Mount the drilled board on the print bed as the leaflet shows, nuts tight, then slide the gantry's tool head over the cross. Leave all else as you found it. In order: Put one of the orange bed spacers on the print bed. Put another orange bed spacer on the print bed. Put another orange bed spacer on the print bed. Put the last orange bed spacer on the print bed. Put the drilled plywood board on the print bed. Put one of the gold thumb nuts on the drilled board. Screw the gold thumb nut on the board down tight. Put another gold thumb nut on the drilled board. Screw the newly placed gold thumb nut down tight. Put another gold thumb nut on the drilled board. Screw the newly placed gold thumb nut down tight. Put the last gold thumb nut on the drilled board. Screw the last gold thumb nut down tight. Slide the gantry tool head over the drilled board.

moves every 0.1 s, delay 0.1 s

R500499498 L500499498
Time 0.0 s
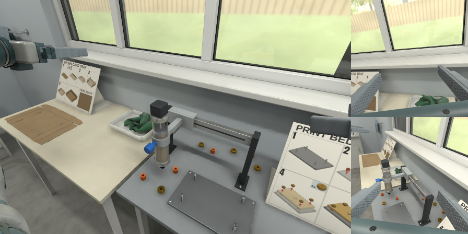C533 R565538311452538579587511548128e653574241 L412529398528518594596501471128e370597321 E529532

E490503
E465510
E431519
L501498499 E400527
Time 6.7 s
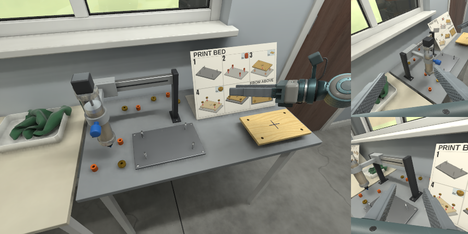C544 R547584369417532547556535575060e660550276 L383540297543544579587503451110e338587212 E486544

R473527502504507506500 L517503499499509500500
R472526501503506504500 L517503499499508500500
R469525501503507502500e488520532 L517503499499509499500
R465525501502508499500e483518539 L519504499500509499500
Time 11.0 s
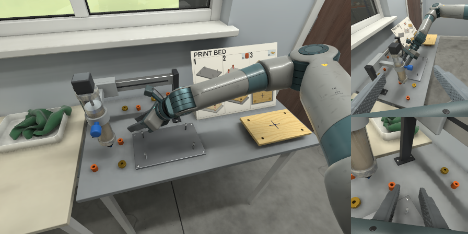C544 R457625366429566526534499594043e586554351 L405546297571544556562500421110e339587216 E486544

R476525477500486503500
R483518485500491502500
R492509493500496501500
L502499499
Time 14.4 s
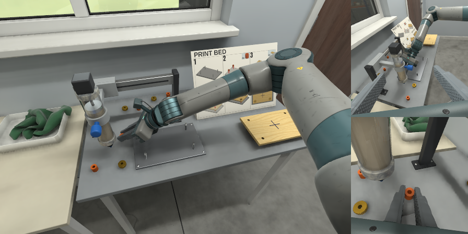C544 R447632360425564515519500598020e576556353 L405547297571544555562500421110e339587216 E486544

R540459511501506500500e538469489
R536470505e534478489
R530484501500502500500
R519496499499501500500
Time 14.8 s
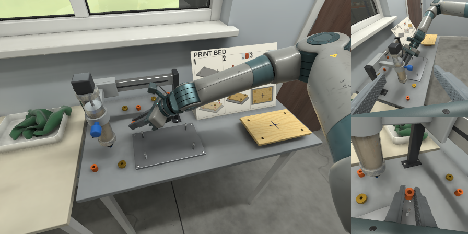C544 R459619365426564520526499597020e589547350 L405547297571544555562500421110e339587216 E486544

hold
R503500499
hold
hold
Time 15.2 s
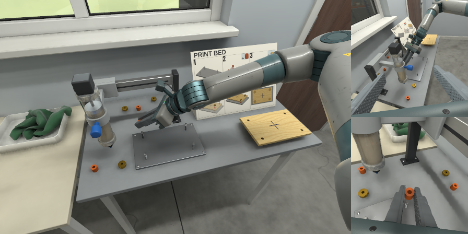C544 R464619365426564520527500596020e594546348 L405547297571544555562500421110e339588216 E486544

hold
R501503500
R501508500
R501512500
R501513499
R501513499
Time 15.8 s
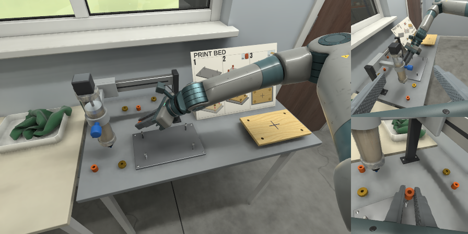C544 R464621365426564520527500596020e593548348 L405547297571544555562500421110e339587216 E486544

R501513499
R501510500
R501508499
R501506499
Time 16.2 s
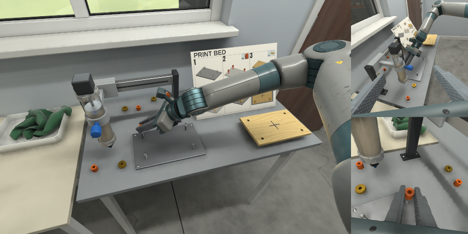C544 R464626365426564520527500596020e593552349 L405547297571544555562500421110e339587216 E486544

R501505499
R501505499
R501506499
R501509499
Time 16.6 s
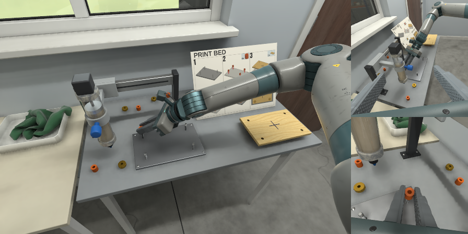C544 R464628365426564520527500596020e593554349 L405547297571544555562500421110e339587216 E486544

R501511500
R501514500
R501515500
R501514499
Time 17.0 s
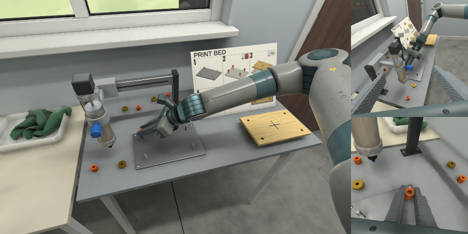C544 R464632365426564520527500596020e593557349 L405547297571544555562500421110e339587216 E486544

R501511499
R501509499
R501506499
R501503499
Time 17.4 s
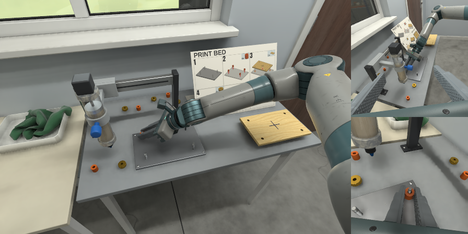C544 R464636365426564520527500596020e593561348 L405547297571544555562500421110e339587216 E486544

R501501499500500501515
hold
hold
R501499500
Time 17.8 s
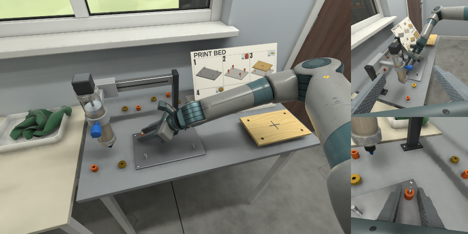C544 R464637365426564520527500596035e593562348 L405547297571544555562500421110e339587216 E486544

hold
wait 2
R510488495
R518476490500500499500
R518466478500501497500
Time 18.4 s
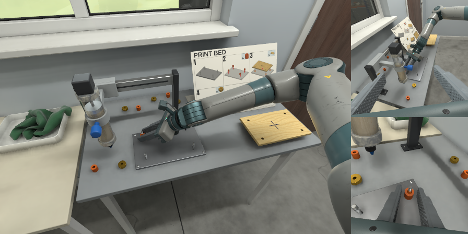C544 R466636364426564520527500596035e594562348 L405547297571544555562500421110e339587216 E486544

R510466465500502495508
R493476453500502495500
R479487447500502496500
R468498445501501499500
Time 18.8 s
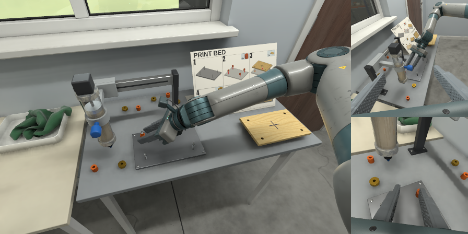C544 R468626355429567522528499596043e596554347 L405547297571544555562500421110e339588216 E486544

R463504445502500502500
R460508447502500505500e452550508
R457510450503500507500
R452511459503502510500
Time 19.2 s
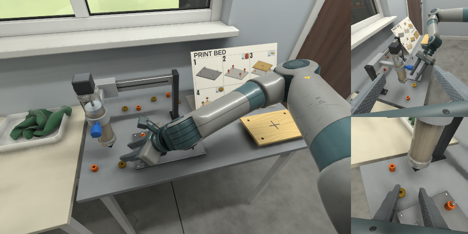C544 R455628335428566523529498596043e582564352 L405547297571544555562500421110e339587216 E486544

R448511470503503512500
R451512487502504511500
R459512500501504509500
R474509506501503506500
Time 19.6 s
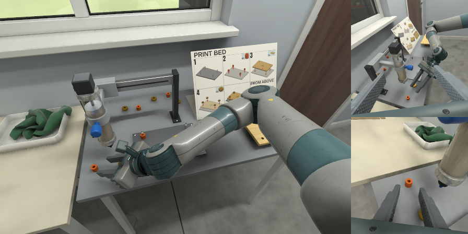C544 R438632326422556528533499595043e564584350 L405547297571544555562500421110e339587216 E486544

hold
hold
hold
hold
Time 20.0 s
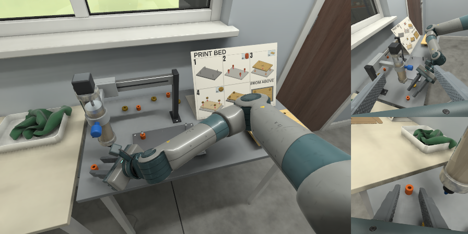C544 R433634327421553530534499594043e560590348 L406547297571544555562500421110e339587216 E486544

R497503502
R492507503
R488509504
R487510505499501501500
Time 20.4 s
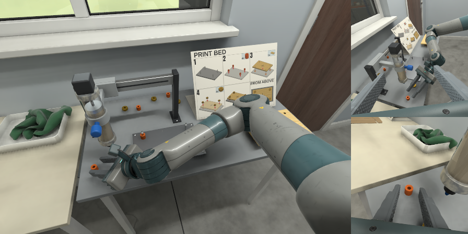C544 R431635328421553530535499594043e559591348 L405547297571544555562500421110e339587216 E486544

R488509505
R489509504
R492507503
R495505502
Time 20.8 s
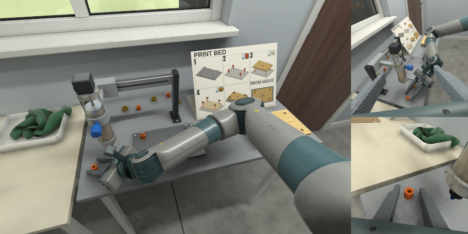C544 R427639330420553530535501594043e556593347 L406547297571544555562500421110e339587216 E486544

R497502501
hold
hold
R501499499500500500460
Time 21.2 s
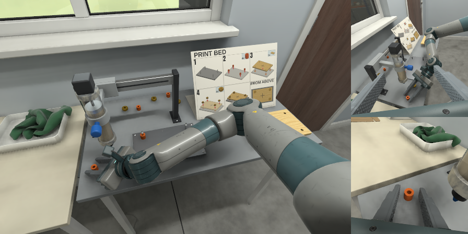C544 R425640330421553530535500594043e555594347 L406547297571544555562500421110e339587216 E486544

R501499499500500500460
R501499499500500500475
hold
R501498500
R501496500
R501493499
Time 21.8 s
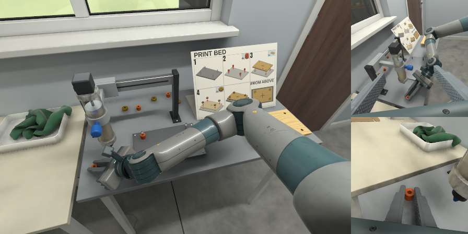C544 R425640330421553530535501594019e555594347 L406547297571544555562500421110e339587216 E486544

R501490499
R501489499
R501491499
hold
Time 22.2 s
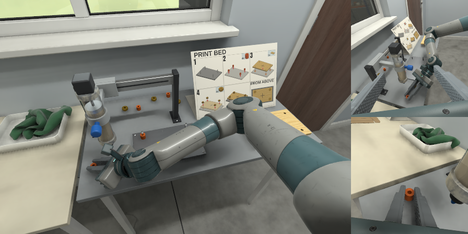C544 R425637330421553530535501594019e554592348 L406547297571544555562500421110e339587216 E486544

hold
hold
R511493497500499500500
R521487494499498499500
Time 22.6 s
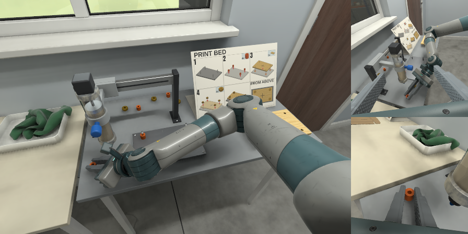C544 R425636330421553530535501594019e554591348 L406547297571544555562500421110e339587216 E486544

R536482491498496497500
R546481490496493494500
R554480494496491493500
R558479501496489494500
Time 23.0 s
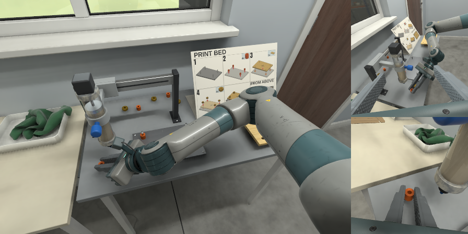C544 R437631327421557524531502595019e563584350 L406547297571544555562500421110e339587216 E486544

R557478511499488498500
R554477520501488501500
R552476525503490504500
R549477526503491506500
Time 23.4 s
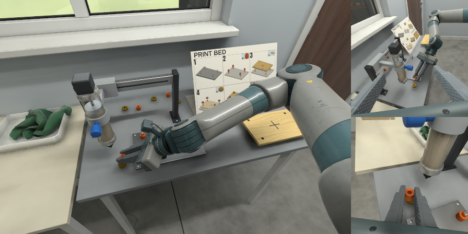C544 R456624332420559514518501598019e584567350 L405547297571544556562500421110e339587216 E486544

R542486522502493506500
R533496517501495505500
R521502509501497503500
hold
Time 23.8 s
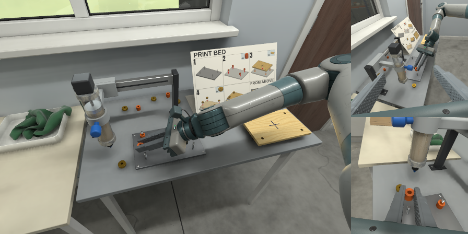C544 R469620339416553509510500599019e604557344 L405547297571544556562500421110e339587216 E486544

hold
hold
hold
R500504500
R500509499
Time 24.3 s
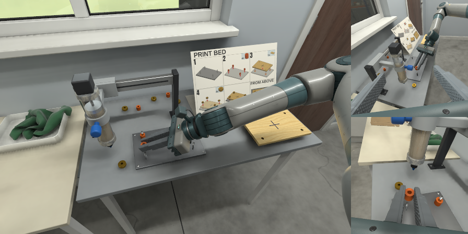C544 R470620339415553508509499600019e607557342 L405547297571544555562500421110e339587216 E486544

R500514499499500500500
R500514499
R500512500
R500509500500501500500e501513499
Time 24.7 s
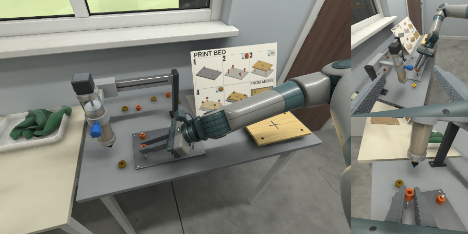C544 R470623339415553508509500600019e607560342 L405547297571544555562500421110e339587216 E486544

R501506499
R501505499
R501505499
R501507499
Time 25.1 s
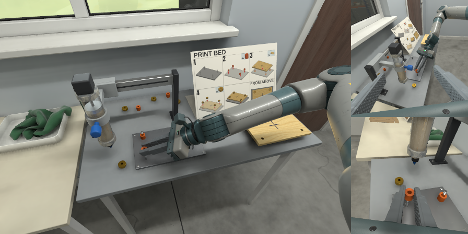C544 R470627340416553508510500599019e607564342 L405547297571544555562500421110e339587216 E486544

R501509499
R501511499
R501514499
R501515499
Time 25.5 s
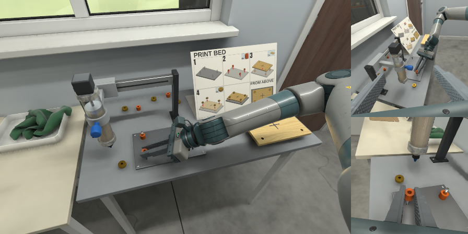C544 R470630339416553508510500599019e607567342 L405547297571544555562500421110e339587216 E486544

R501514500
R501512499
R500509500
R500506499
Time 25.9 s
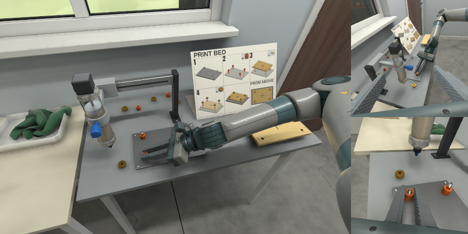C544 R470635339416553508510500599019e607571341 L405547297571544555562500421110e339587216 E486544

R501503500
R501501500500500500516
hold
R501500499
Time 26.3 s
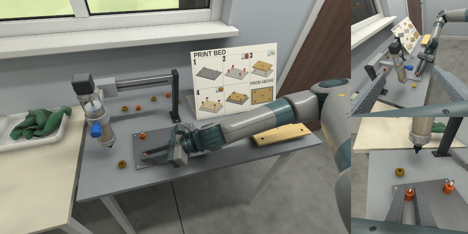C544 R470637339416553508510500599030e606572341 L405547297571544555562500421110e339587216 E486544

hold
hold
hold
R513490500
R525482502500502500500
